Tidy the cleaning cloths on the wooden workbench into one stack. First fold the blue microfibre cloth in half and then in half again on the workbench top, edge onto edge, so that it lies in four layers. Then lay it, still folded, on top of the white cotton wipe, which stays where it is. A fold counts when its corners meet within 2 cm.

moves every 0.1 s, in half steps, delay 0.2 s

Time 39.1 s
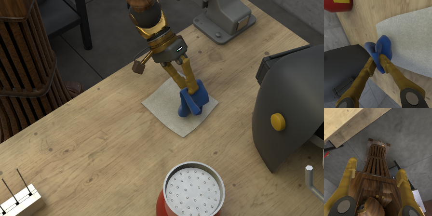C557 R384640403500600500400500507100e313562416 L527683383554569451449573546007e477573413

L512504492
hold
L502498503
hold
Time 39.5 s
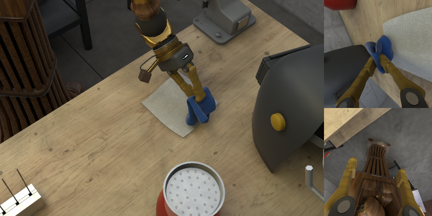C557 R384640403500600500400500507100e313562416 L530685380555567450450574545007e478575412

hold
hold
hold
hold
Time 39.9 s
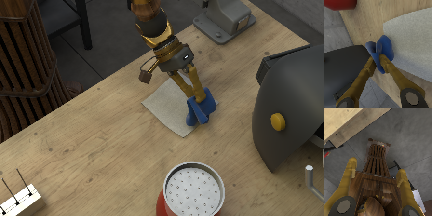C557 R384640403500600500400500507100e313562416 L530685380555567450450574545007e478575412

L508498509
L514500514
L509504521
L498506526
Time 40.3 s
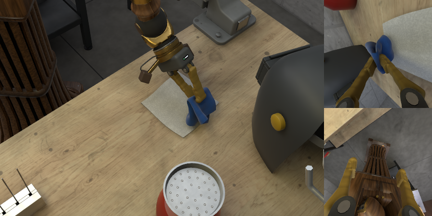C557 R384640403500600500400500507100e313562416 L530685380555567450450574545007e479575413

L483510528
L473512528
L467516527500500500500
L464520526502500503500
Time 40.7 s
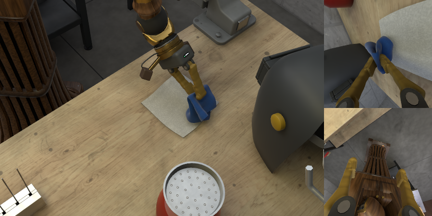C557 R384640403500600500400500507100e313562416 L529687384555567450450574545007e480577412

L465524523503500505500e483518475
L467526519506500506500e486518478
L469528518507500507500e486518478
L472524516508500509500e483516478
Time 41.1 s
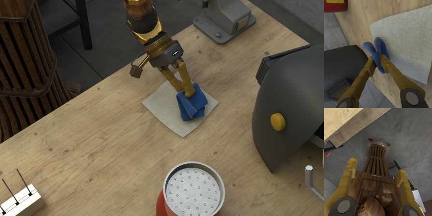C557 R384640403500600500400500507100e313562416 L522691388554569451449572546007e479579410

L478518514508500509500
L482514512508502509500
L488508511507500507500
L493504507504500507500
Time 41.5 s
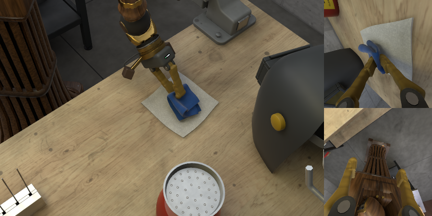C557 R384640403500600500400500507100e313562416 L517695390550574455445568549007e479580409

hold
hold
hold
hold
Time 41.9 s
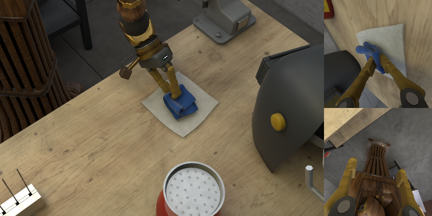C557 R384640403500600500400500507100e313562416 L516696390547577457443564551006e479579410

hold
L499496506505500504510
L497492509507500507517
L493488512509500511500
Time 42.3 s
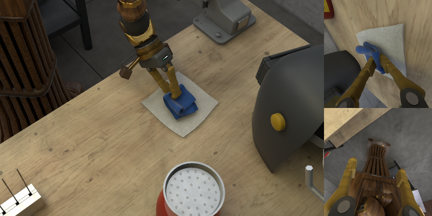C557 R384640403500600500400500507100e313562416 L516696390547577457443564551007e479579410

L493486514511500512511
L491480516514500514500
L489476517516500516527
L494472513522500522500
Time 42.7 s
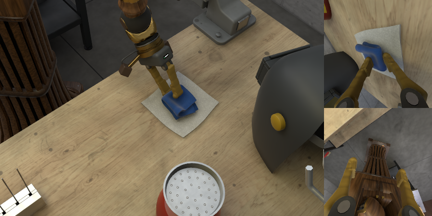C557 R384640403500600500400500507100e313562416 L514694392542582461439557555034e479574414

L506470508526500528536
L516472499529500533500
L524476496532500534528
L525486491532500534500
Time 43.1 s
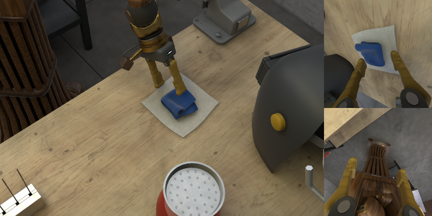C557 R384640403500600500400500507100e313562416 L513690393529592473432539562079e482565424

L524492489532500534500
L522498490527500530500
L522502490521500524500
L517504493514500514500
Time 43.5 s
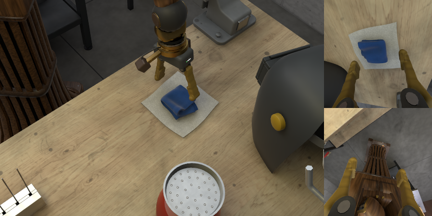C557 R384640403500600500400500507100e313562416 L518688390509599492426512567099e490569431

L513504494
L506502498
hold
hold
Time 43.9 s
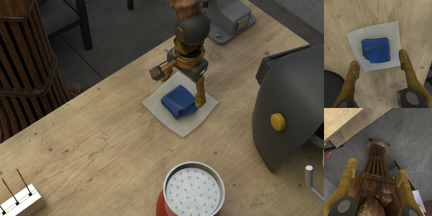C557 R384640403500600500400500507100e313562416 L521689388500600501426500567099e493573430

hold
hold
hold
L499496503
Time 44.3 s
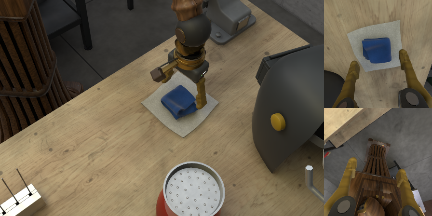C557 R384640403500600500400500507100e313562416 L521689388500600500426500567099e494573430

hold
hold
hold
L492512506498514501478
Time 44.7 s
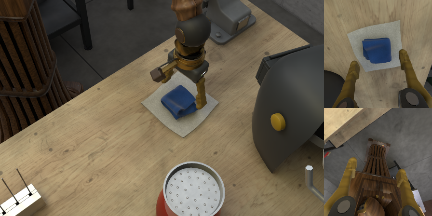C557 R384640403500600500400500507100e313562416 L521689388500600500426500567099e493573430

L484528506498526501500
L486540504498524501500
L493538504499512498500
L499532506
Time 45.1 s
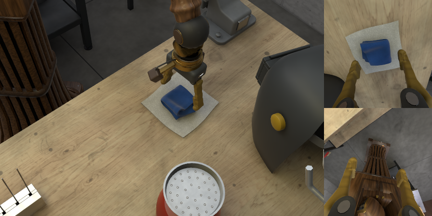C557 R384640403500600500400500507100e313562416 L519692388499600500433500574079e495576429

L501524504
L501514504
L502508503
L503502505500494500500
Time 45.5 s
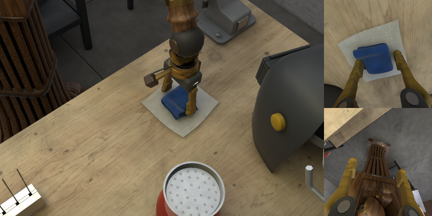C557 R384640403500600500400500507100e313562416 L518699388500600500435500576077e496579427

L506500506500486500496
L508498509500480500500
L509498511500476500493
L508498512500474500500
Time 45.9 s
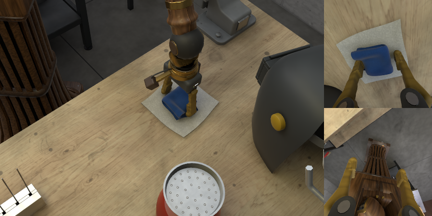C557 R384640403500600500400500507100e313562416 L519699388500600499431501572074e496580427

L505498511500472500500
L505500511501474502500
L505498511501480502500
L504498509500488500500
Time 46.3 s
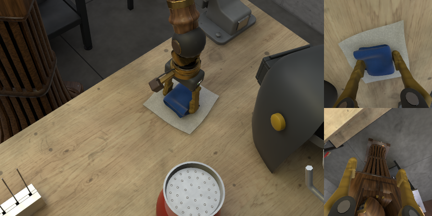C557 R384640403500600500400500507100e313562416 L520699389500600499420501561070e495580426

L503496508500494500500
L501486504
L502474503500502500504
L502462503500510500500
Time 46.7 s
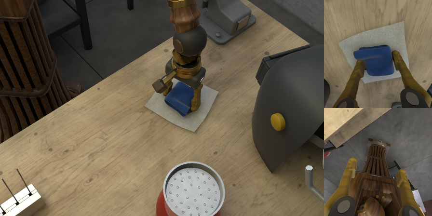C557 R384640403500600500400500507100e313562416 L520699390500600499416501555070e495579427

L505458504502518499529
L507464500502524499500
L508476497500522500500
L508486497500516500500
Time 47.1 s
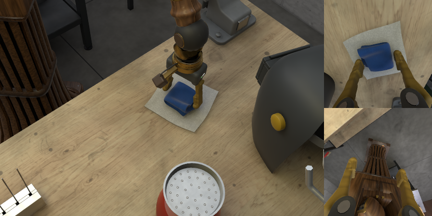C557 R384640403500600500400500507100e313562416 L521693390500600499420500560093e494575429

hold
L502496503
hold
hold
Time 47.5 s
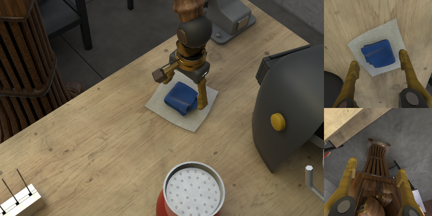C557 R384640403500600500400500507100e313562416 L522691389500600500426500567100e495575430

L503514512500510500500
L503530519500520500497
L504540517500520500500
L502536511
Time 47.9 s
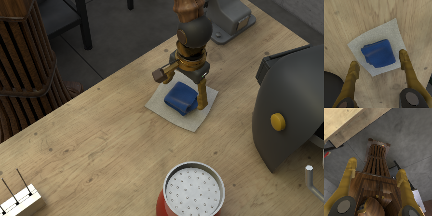C557 R384640403500600500400500507100e313562416 L522693390500600500428500570100e496577430

L502528506
L501516504499500498495
L499508506
L497500507500500500492
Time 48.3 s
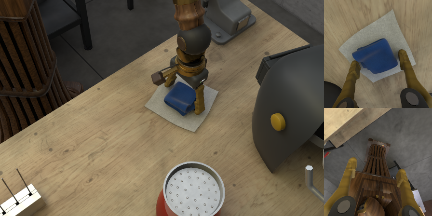C557 R384640403500600500400500507100e313562416 L522699391500600500433500574094e498581429

L498494508500500500500
L499490510500496500490
L501488509500490500500
L503486508500486500496
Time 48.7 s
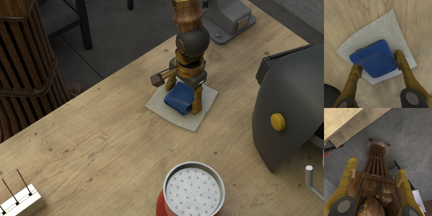C557 R384640403500600500400500507100e313562416 L522700391500600500433500574081e498581429

L504486509500480500500
L505486511500476500495
L503490512500474500500
L504492509500472500495
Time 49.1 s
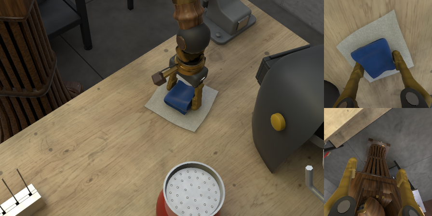C557 R384640403500600500400500507100e313562416 L522698392500600500426500567068e497579430

L502496511499470498500
L503498512499472498500
L502500511500480500500
hold
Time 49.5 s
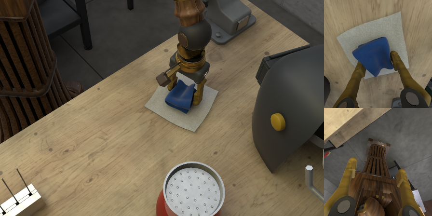C557 R384640403500600500400500507100e313562416 L523697393500600500415500553062e496578429

hold
hold
hold
hold
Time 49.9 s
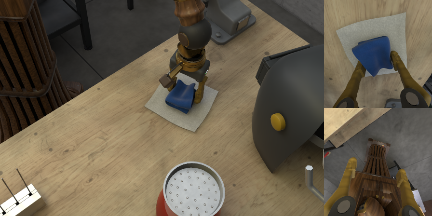C557 R384640403500600500400500507100e313562416 L523698394500600500412500548062e496578429

hold
L504496502500504500503
L506496501500506500510
L504496499499510498500
L503496498499514498509
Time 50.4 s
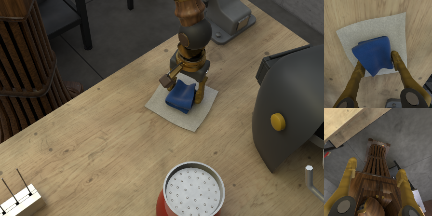C557 R384640403500600500400500507100e313562416 L523698394499600500413500549071e497578429

L503498498499516498500
L503498498500514500511
L504496499500512500500
L502490499500512500508
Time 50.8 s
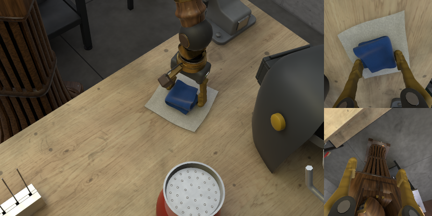C557 R384640403500600500400500507100e313562416 L523698393500600500417500556089e497579429

L498478497500512500500
L494468494500512500500
L492466491500514500500
L493470490500512500500
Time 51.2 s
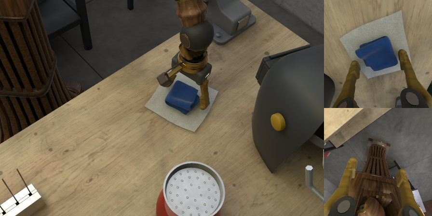C557 R384640403500600500400500507100e313562416 L523695391500600500422500562097e497578430

L496482493500508500500
L499490498
hold
L501496504
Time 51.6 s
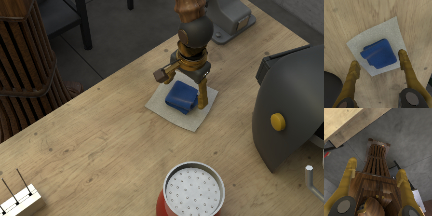C557 R384640403500600500400500507100e313562416 L522692390500600500425500567097e495575430

hold
L501498509
L504512524500498500500
L508526538500494500500
L509536535
L506534523
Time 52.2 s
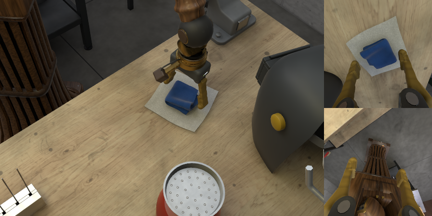C557 R384640403500600500400500507100e313562416 L522693391500600500425500566097e497576431

L501526509
L501518504499500498497
L499508506
L498502508499500498488
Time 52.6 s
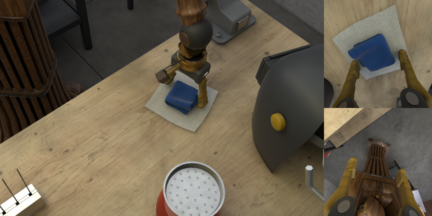C557 R384640403500600500400500507100e313562416 L523699394499600500424500565097e498580431

L499494510
L501492509500496500492
L502488511500492500500
L502486511500488500495
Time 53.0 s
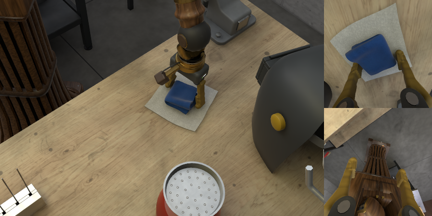C557 R384640403500600500400500507100e313562416 L523700395500600499424500565082e498580431

L503486512500484500500
L505486511500480500494
L506490513500478500500
L505492511500478500497
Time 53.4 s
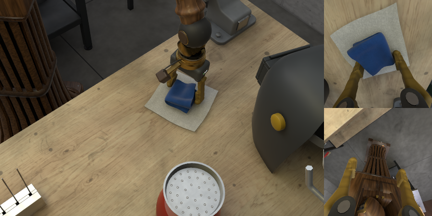C557 R384640403500600500400500507100e313562416 L523698396500600500419500558070e498578431

L503496512500476500500
L503498512500476500500
L502498511500482500500
hold
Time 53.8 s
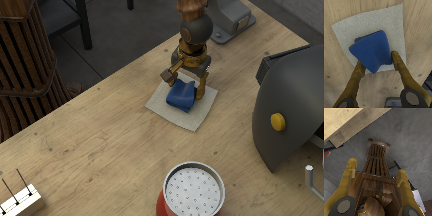C557 R384640403500600500400500507100e313562416 L524698398500600500411500546065e497577431

L504496502500500500500
L506496498500508500508
L507496496500514500500
L507498496499516498512
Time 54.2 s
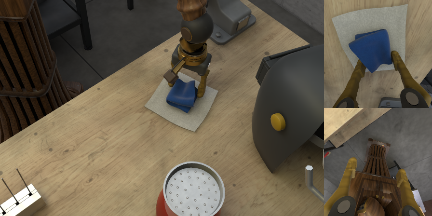C557 R384640403500600500400500507100e313562416 L524698398500600500409500541065e497578431

L503498498499516498500
L502498496500516500512
L501496497500516500500
L498490497500516500509
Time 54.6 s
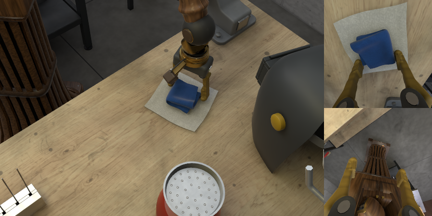C557 R384640403500600500400500507100e313562416 L525698397500600499413500550083e498578431

L494478492500516500500
L490468485500518500500e477494469
L488466482499520498500
L488470482499520498500
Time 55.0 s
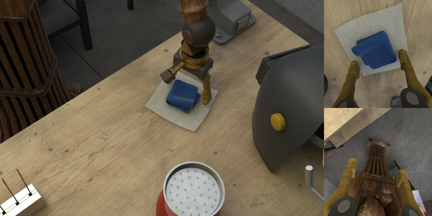C557 R384640403500600500400500507100e313562416 L524696395500600500419500558099e497577431

L492480488500514500500
L498490497500508500500
hold
hold
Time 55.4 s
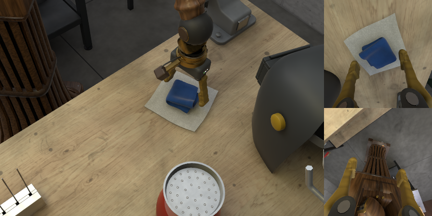C557 R384640403500600500400500507100e313562416 L522692391500600500425500566099e495575431

hold
L501494504500482500500
L501490504500462500500
L501484504500438500500
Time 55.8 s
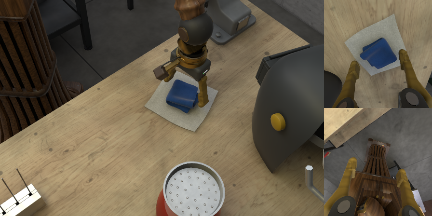C557 R384640403500600500400500507100e313562416 L522692391500600499426500567099e495575431

L499482503500420500500
L501480502500410500500
L501480502500408500500
L503480501500408500500
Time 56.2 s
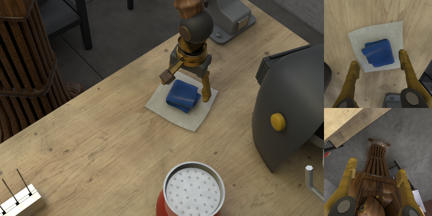C557 R384640403500600500400500507100e313562416 L522690391500600499405500533099e491572427

L502482496500408500500
L503488493500408500500
L503498493500408500500
L504506495500408500500
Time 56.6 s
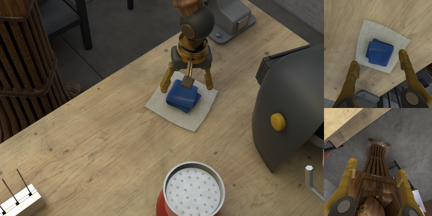C557 R384640403500600500400500507100e313562416 L523687390500600500403500475099e486571422

L502512496498408501500
L502514499498412501500
L501514502500420500500
L501514502500446500500
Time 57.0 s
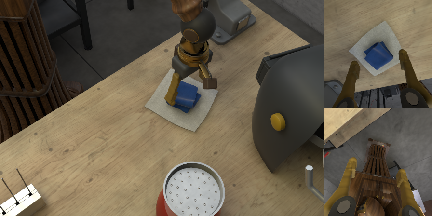C557 R384640403500600500400500507100e313562416 L523688389500600500432500426099e482574416

L501516502
L502526503
L503536505
L501538504
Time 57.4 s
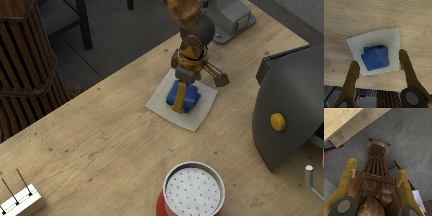C557 R384640403500600500400500507100e313562416 L523692388500600500458500409099e482577413

L499532503
L498520501
L498510501
L498502497
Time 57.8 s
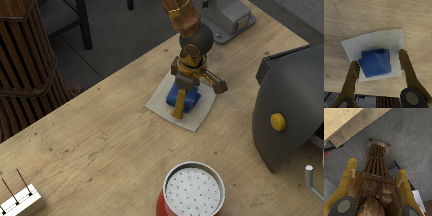C557 R384640403500600500400500507100e313562416 L523698388499600500458500409099e484582412

L496498493
L494496492499502498500
L494494492500506500500
L498492494500510500500
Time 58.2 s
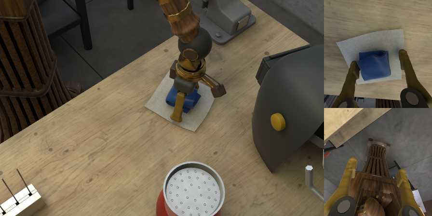C557 R384640403500600500400500507100e313562416 L522699387500600500458500409099e483582411

L501490494500512500500
L502490496499512498500
L504492495500512500500
L505494497500512500500
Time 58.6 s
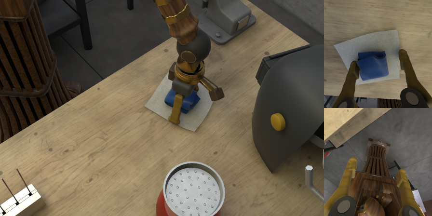C557 R384640403500600500400500507100e313562416 L522698385500600500452500412099e483582411

L506496498500510500500
hold
L505496504
L507498510
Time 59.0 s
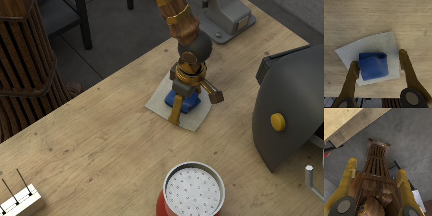C557 R384640403500600500400500507100e313562416 L522698384500600500446500416099e483582411

L510498515500498500500
L511496519500494500500
L511492519500490500500
L508482516499488498500
